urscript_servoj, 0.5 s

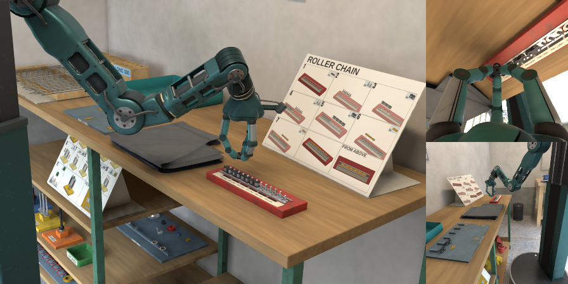R joints 67 33 92 37 -103 131, 330 -413 74, 0 1 -100, -100 3 0, 15, tips 0 -17 153, 13 8 153, -13 7 153. Torso joints 655. Base. Camera -835 -966 551, 83 45 -33, 49 -87 3
servoj([1.1622, 0.5766, 1.6097, 0.6426, -1.7943, 2.2880])
rq_move(230)
set_thumb([0.000, -0.017, 0.153])
set_index([0.013, 0.008, 0.153])
set_middle([-0.013, 0.007, 0.153])
set_torso([0.655])
set_base([0.000, 0.000, 0.0000])

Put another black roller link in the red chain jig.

servoj([1.3233, 0.6783, 1.3867, 0.5670, -1.6245, 2.3092])
rq_move(255)
set_thumb([0.000, -0.013, 0.151])
set_index([0.011, 0.004, 0.151])
set_middle([-0.011, 0.004, 0.151])
set_base([0.000, 0.000, 0.0002])
